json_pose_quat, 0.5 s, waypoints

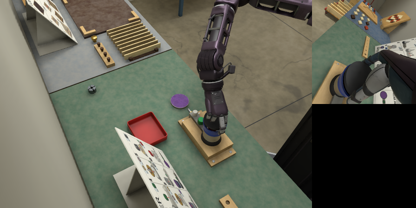R 448 -191 150, -1 -1 -100, 26 96 -1, 80, tips 14 -8 104, 21 82 106, 6 87 105, -9 35 48, -18 35 43. Base. Camera 873 152 861, -31 -54 -78, -87 50 0
{"arm": {"position": [0.448, -0.191, 0.150], "rotation": [0.003, -0.133, -0.991, 0.007], "gripper": 0.080, "thumb": [0.014, -0.008, 0.104], "index": [0.021, 0.082, 0.106], "middle": [0.006, 0.087, 0.105], "ring": [-0.009, 0.035, 0.048], "little": [-0.018, 0.035, 0.043]}, "base": [0.000, 0.000, 0.000]}

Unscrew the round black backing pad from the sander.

{"arm": {"position": [0.447, -0.190, 0.150], "rotation": [0.003, -0.446, -0.895, 0.002], "thumb": [0.013, -0.008, 0.104], "index": [0.019, 0.086, 0.105], "middle": [0.006, 0.086, 0.105], "little": [-0.018, 0.034, 0.043]}}
